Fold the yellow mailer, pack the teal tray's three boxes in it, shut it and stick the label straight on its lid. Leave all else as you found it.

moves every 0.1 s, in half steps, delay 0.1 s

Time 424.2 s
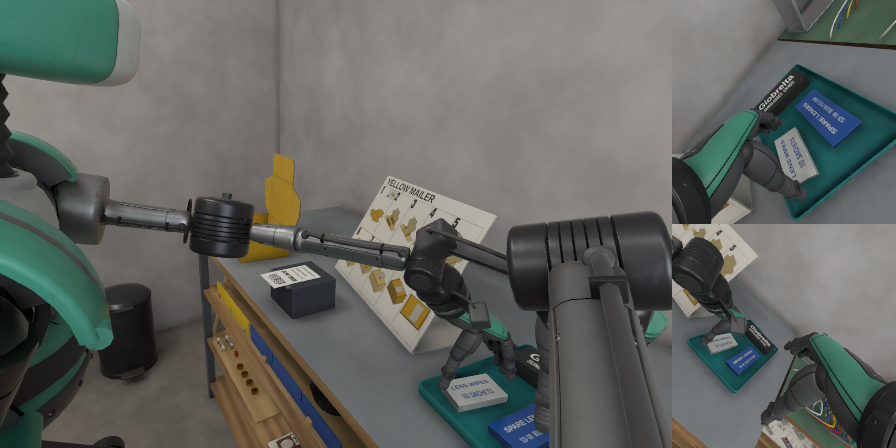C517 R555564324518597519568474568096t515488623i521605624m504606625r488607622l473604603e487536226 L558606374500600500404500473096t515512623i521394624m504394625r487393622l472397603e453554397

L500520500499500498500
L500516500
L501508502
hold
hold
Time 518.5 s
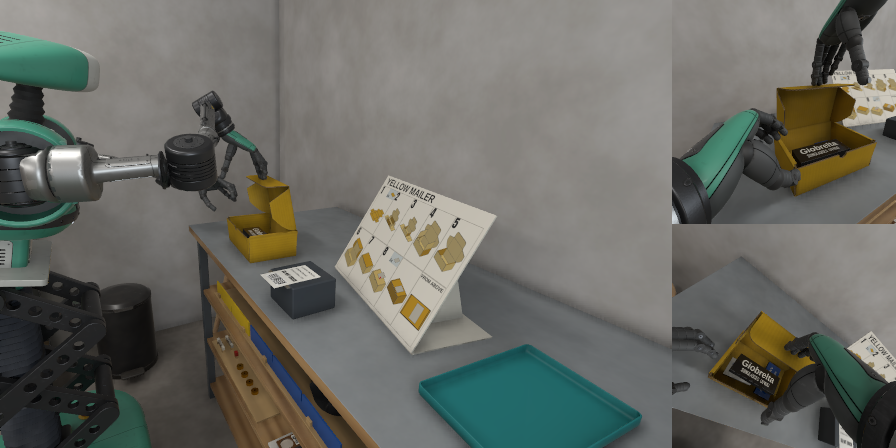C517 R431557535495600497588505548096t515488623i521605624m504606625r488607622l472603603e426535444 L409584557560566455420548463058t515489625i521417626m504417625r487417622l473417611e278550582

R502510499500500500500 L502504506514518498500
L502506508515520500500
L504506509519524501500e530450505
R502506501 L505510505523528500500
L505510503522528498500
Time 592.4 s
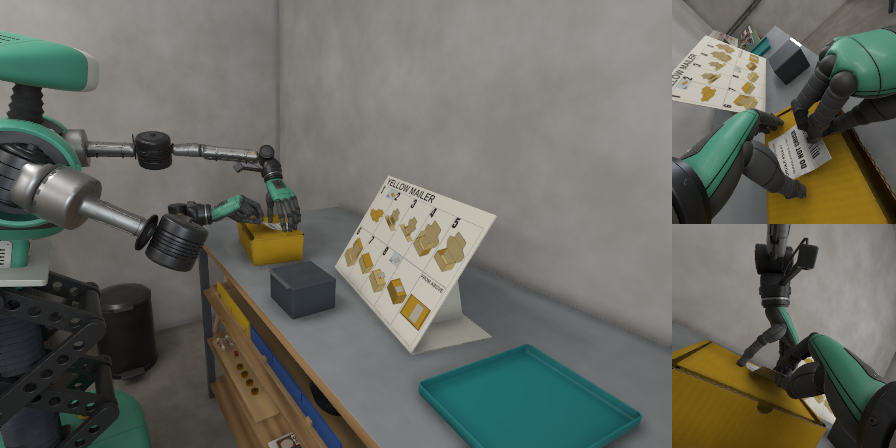C517 R444588524577557528556418514000t515541624i524550625m507553624r490543556l478542550e423572427 L458593530502600498446503584096t515509623i521394624m504394625r487393621l472395602e366541536

R505496503
R507496502 L499516498
R507496502
R507496502 Lt501499501m499501502e501504498
R507496502 Lt500499500e499502504
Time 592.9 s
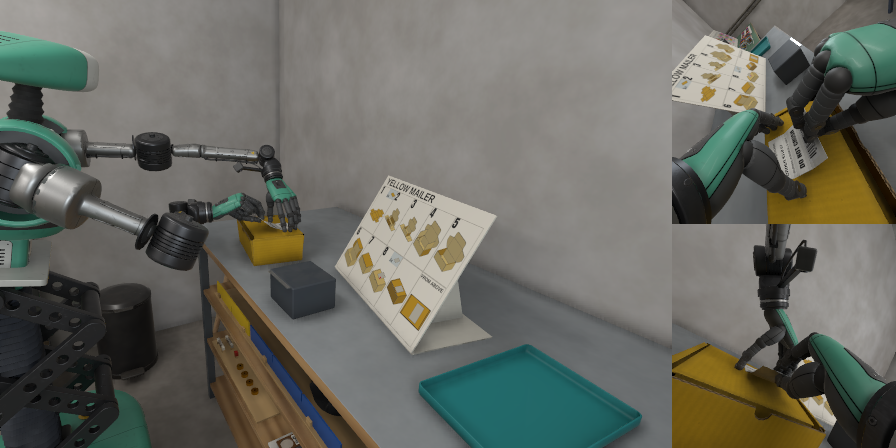C517 R444587524577557528556418514000t515541624i524550625m507553624r490543556l478542550e423572427 L458593530502600498446503584096t516509623i521394624m504393625r487393621l472395602e367542534

R507496502 Le500502500
R507496502 Lt500499500e500504494
R506498500 Lm499501501e500506494
R506496500 Le500506494
R504494501
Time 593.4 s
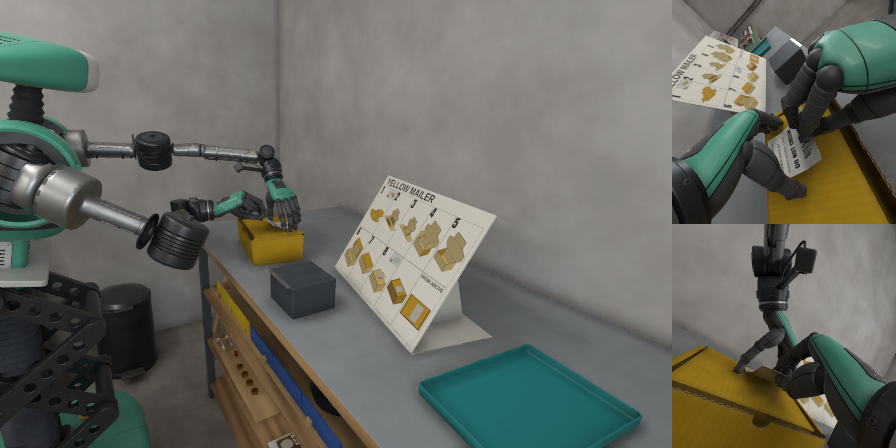C517 R445585524577557528556418514000t515541624i524550625m507553624r490543556l478542550e423572427 L458593530502600498446503584096t516508623i521394624m504393626r487393621l472395602e366541536

R502494501
R502494499
R502494499
R504496499 Lm499501500
R504496499
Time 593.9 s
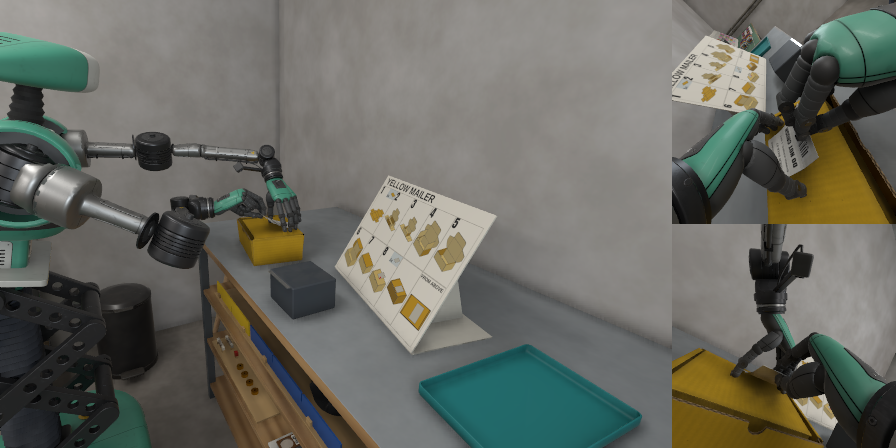C517 R446583524577557528556418514000t515541624i524550625m507553624r490543556l478542550e424571427 L458593530502600498446503584096t516508623i521394624m504394626r487393621l472395602e366542535

R504494499 Lt499499500
R502494501 Lm499500501
R501496502
R501496502
L498516499
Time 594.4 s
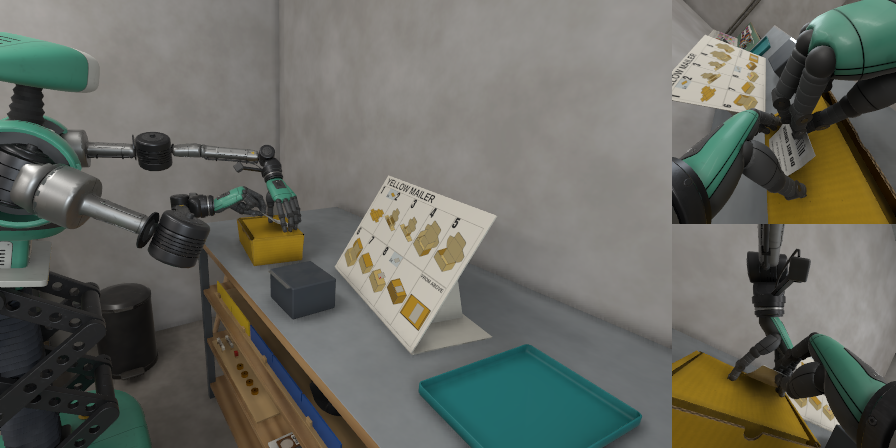C517 R446582524577557528556418514000t515541624i524550625m507553624r490543556l478542550e424570427 L458593530502600498446503584096t516509623i521394624m504393625r487393621l472395602e366542535

R502498499
Rt504515494i497493497 Lt500498501
Lm499501502
hold
Lt500499500
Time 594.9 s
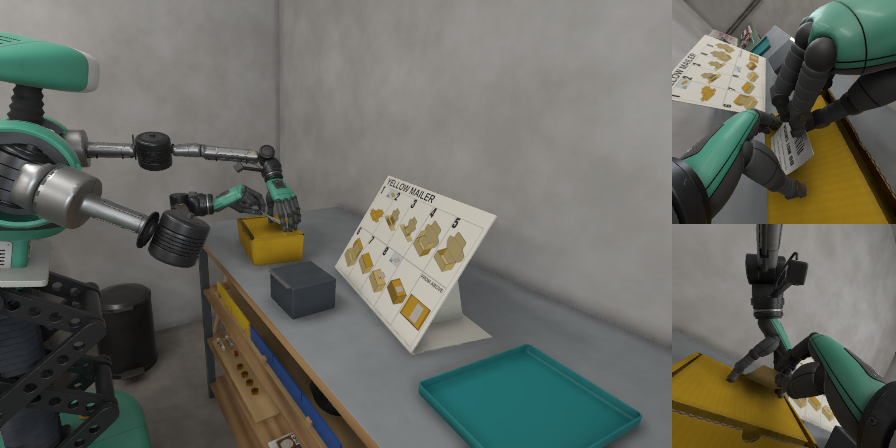C517 R445581524577557528556418514000t515541624i523551625m507552624r490543556l478542550e424570427 L458593530502600498446503584096t516508623i521394624m504393625r487393621l472395602e366542535

hold
hold
Lt499500500
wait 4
R505502503 Lm500501501
hold
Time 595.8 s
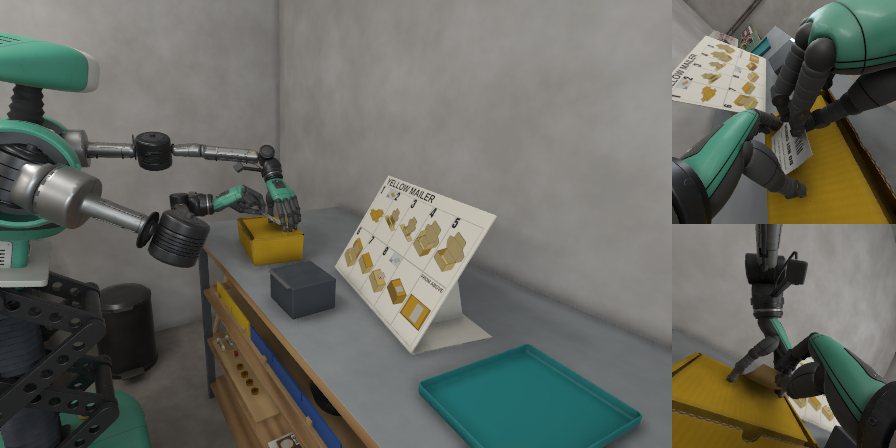C517 R445581524577557528556418514000t515541624i523551625m507552624r490543556l478542550e424570427 L458593530502600498446503584096t515508623i521394624m504394626r487393621l472395602e366542536

hold
R504502501
Re502492499
Lm499501500e501504496
hold
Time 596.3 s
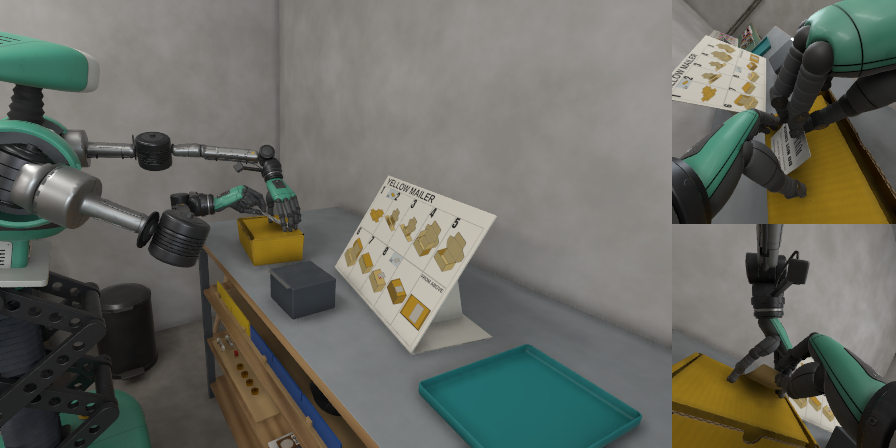C517 R446581524577557528556418514000t515541624i523551625m507552624r490543556l478542550e424570427 L458593530502600498446503584096t516508623i521394624m504393625r487393621l472395602e367542535

hold
Rt503514495
hold
hold
Lt501500500m500501502
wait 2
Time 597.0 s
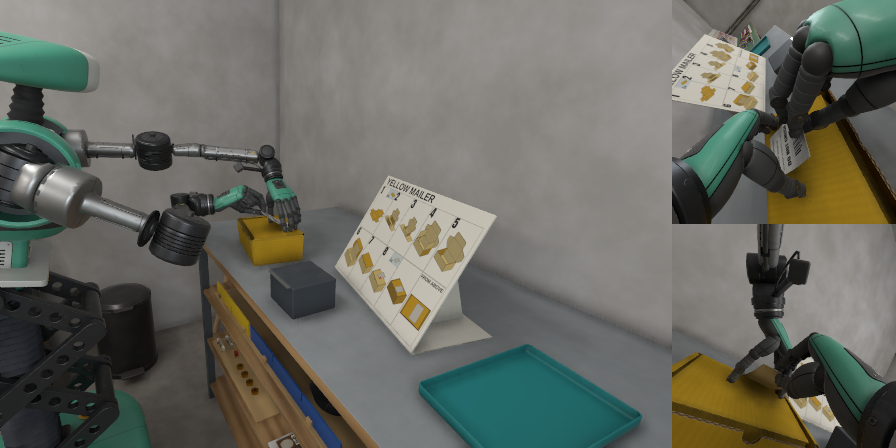C517 R446581524577557528556418514000t515541624i523551625m507552624r490543556l478542550e424569427 L458593530502600498446502584096t515508623i521394624m504393625r487393621l472395602e366541536

Lm499502502
hold
Ri499493497
hold
hold
Lm499502501
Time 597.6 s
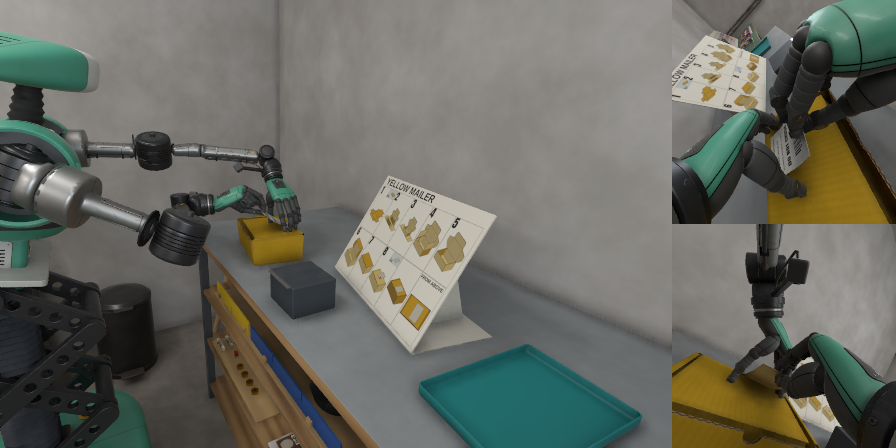C517 R446581524577557528556418514000t516541624i524551625m507552624r490543556l478542550e424569427 L458593530502600498446503584096t516508623i521394624m504393626r487393621l472395602e366541536

hold
hold
Lt500499500
hold
hold
hold
hold
hold
hold
Rt502514494
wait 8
Lt499499500
Lm499503501
hold
Ri499494498
hold
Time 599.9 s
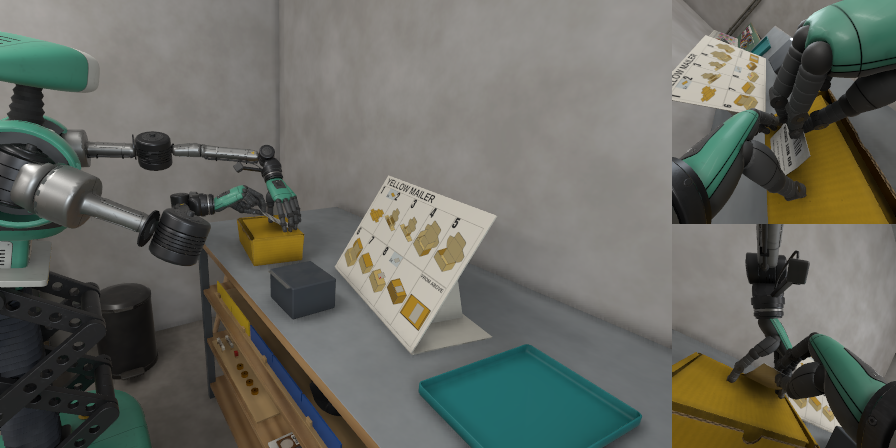C517 R446581524577557528556418514000t516541623i524551625m507552624r490543556l478542550e424569427 L458593530502600498446503584096t515509623i521394624m504393625r487393621l472395602e366541536

Lm500503501
Lt500499500
hold
hold
hold
Lm500503502
hold
hold
hold
Lm499503502
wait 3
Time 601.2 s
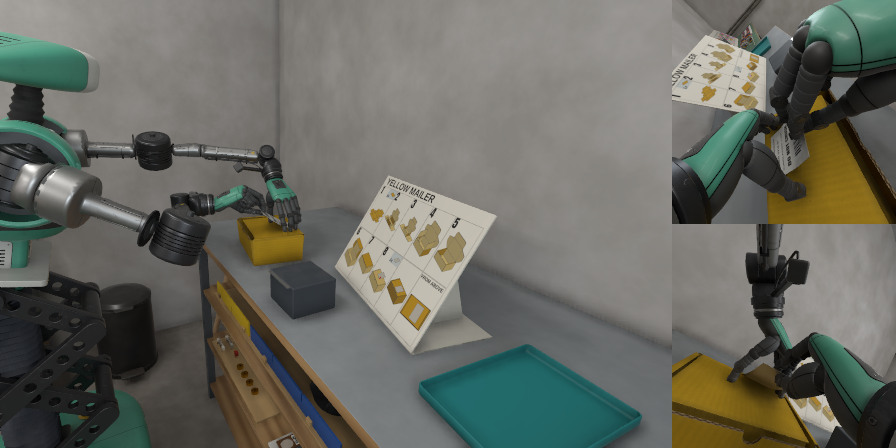C517 R446581524577557528556418514000t516541623i525551626m507552624r490543556l478542550e424569427 L458593530502600498446503584096t515509622i521394624m504393625r487393621l472395602e366541536

hold
hold
hold
hold
hold
hold
Lm499503501
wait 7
Lm500504502
hold
Lt501499501
hold
hold
hold
R502504499
hold
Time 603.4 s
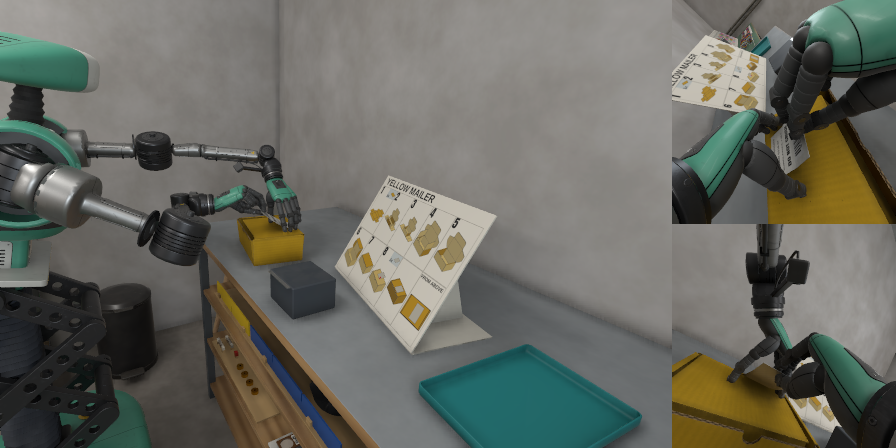C517 R446581524577557528556418514000t516541623i525551626m507552624r490543556l478542550e424569427 L458593530502600498446503584096t516508623i521394624m504394625r487393621l472395602e366541536

R500506500
R501508502
R500512500 Lm499503501
R500512500t501514495i497493497m499494497
R498512499
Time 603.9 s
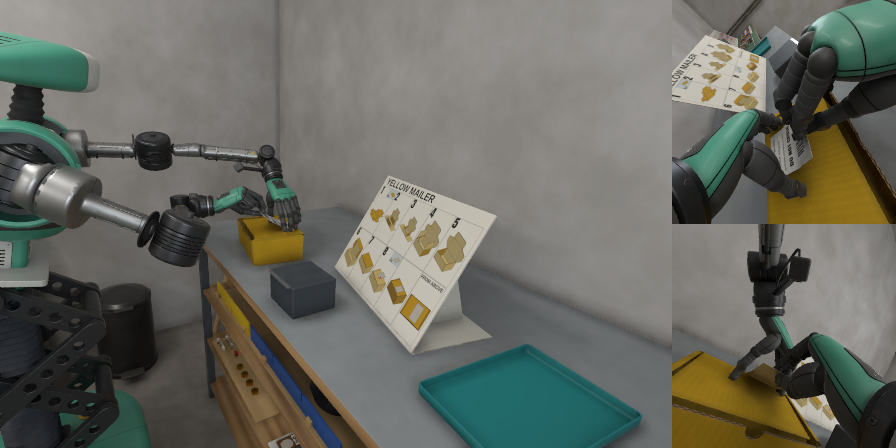C517 R445583524577557528556418514000t516541623i525551626m507552624r490543556l478542550e424570427 L458593530502600498446503584096t516508623i521394624m504394625r487393621l472395602e366541536

R498512501
R498512501
R500510500
R500510500
R502508499
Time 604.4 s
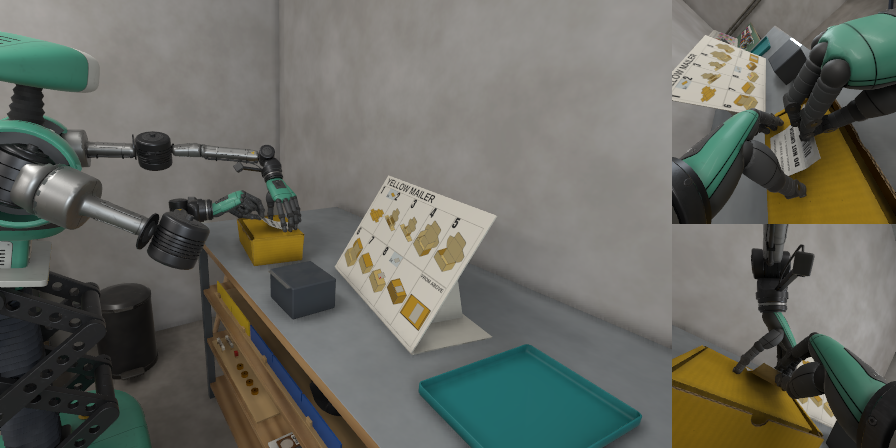C517 R444585524577557528556418514000t515541624i524551625m506552624r490543556l478542550e423572427 L458593530502600498446503584096t516508623i521394624m504394625r487393621l472395602e366541536

R502506499
R502506499
Lm500503502
hold
hold
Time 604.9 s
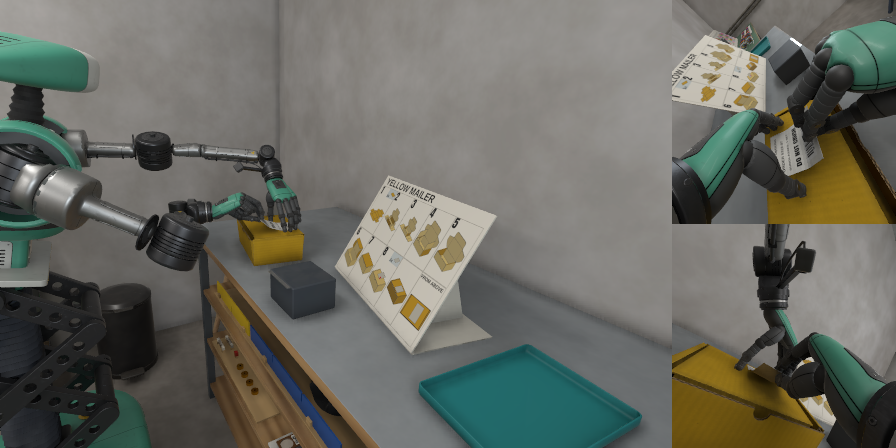C517 R444586524577557528556418514000t515541624i524551625m506552624r490543556l478542550e423572427 L458593530502600498446503584096t516508623i521394624m504394625r487393621l472395602e366541536

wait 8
Lm499503501
Lt500500499
hold
Lt500499500
hold
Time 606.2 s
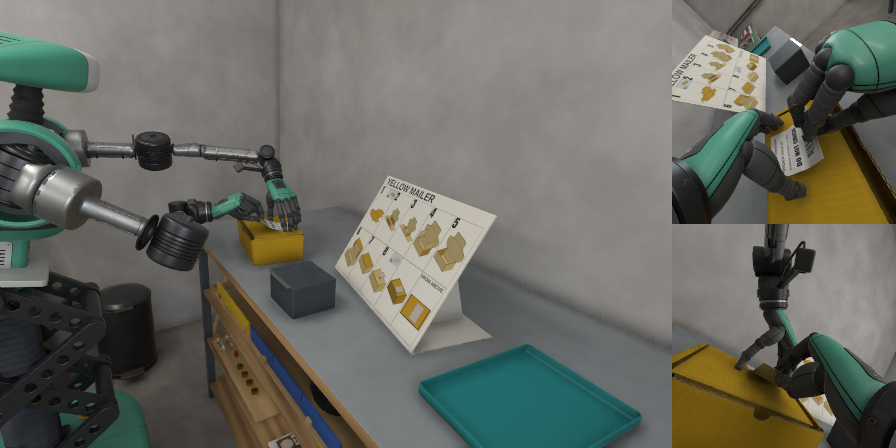C517 R444586524577557528556418514000t515541624i524551625m506552624r490543556l478542550e423572427 L458593530502600498446503584096t516509623i521394624m504394625r487393621l472395602e366541536

hold
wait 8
Lm500503501
hold
Lm500503502
hold
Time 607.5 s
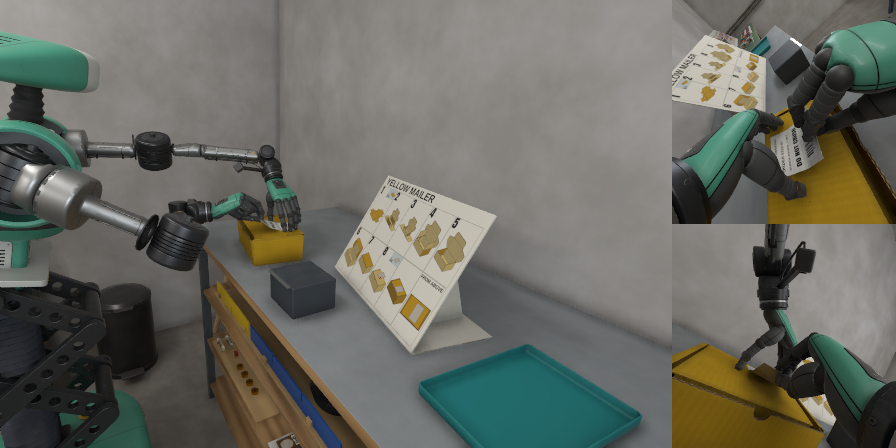C517 R444586524577557528556418514000t515541624i524551625m506552624r490543556l478542550e423572427 L458593530502600498446503584096t516508623i521394624m504394625r487393621l472395602e366541536

hold
hold
hold
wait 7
R502502501498498501500 Lm500503501
hold
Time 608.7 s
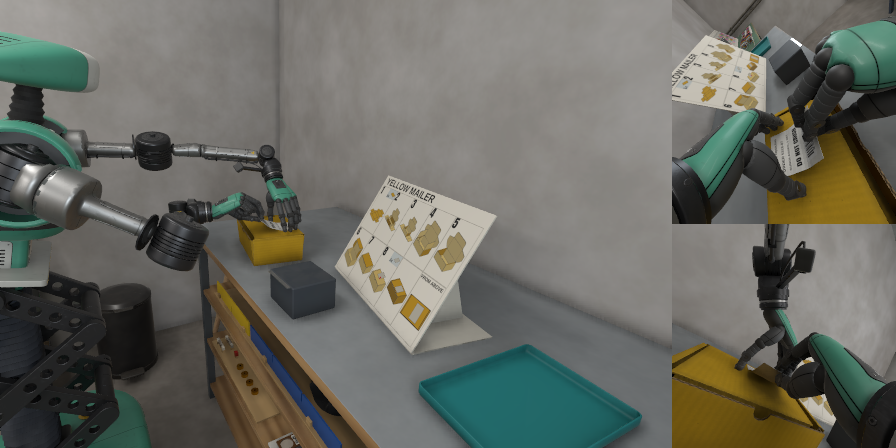C517 R444586524577557528556418514000t515541624i524551625m506552624r490543556l478542550e423572427 L458593530502600498446503584096t516508623i521394624m504394625r487393621l472395602e366541536

R502500501498496499500
hold
R500502500498498501500
R500504500
R502506499
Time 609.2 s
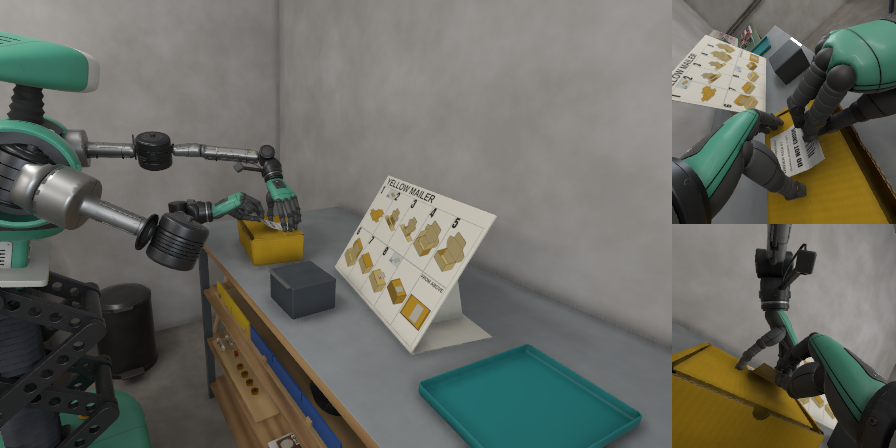C517 R444586524577557529555418517000t515541624i524551625m506552624r490543556l478542550e423572426 L458593530502600498446503584096t516508623i521394624m504394625r487393621l472395602e366541536

R502506499500500500500
R502506499 Lm499504501
R502506501
R502508501
hold
